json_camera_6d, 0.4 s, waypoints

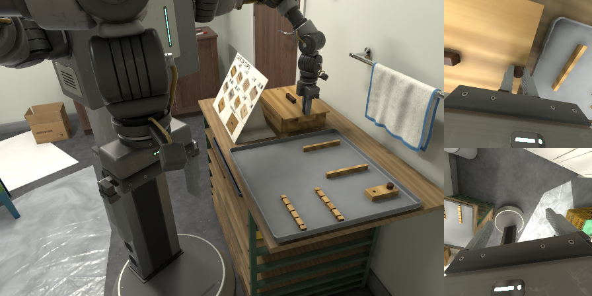R -87 86 463, 6 85 53, -70 42 -58, 110. L 359 -159 1377, 6 85 53, 25 50 -83, 18. Base. Camera 718, -7 -85 -53
{"right": {"position": [-0.087, 0.086, 0.463], "rotation": [0.714, 0.331, -0.617, -0.697, 0.418, -0.583], "gripper": 0.110}, "left": {"position": [0.359, -0.159, 1.377], "rotation": [0.967, -0.182, 0.179, 0.247, 0.500, -0.830], "gripper": 0.018}, "base": [0.000, 0.000, 0.000]}

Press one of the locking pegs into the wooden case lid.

{"right": {"position": [-0.087, 0.086, 0.463], "rotation": [0.714, 0.331, -0.617, -0.697, 0.418, -0.583], "gripper": 0.110}, "left": {"position": [0.359, -0.160, 1.377], "rotation": [0.967, -0.183, 0.178, 0.247, 0.500, -0.830], "gripper": 0.033}, "base": [0.000, 0.000, 0.000]}
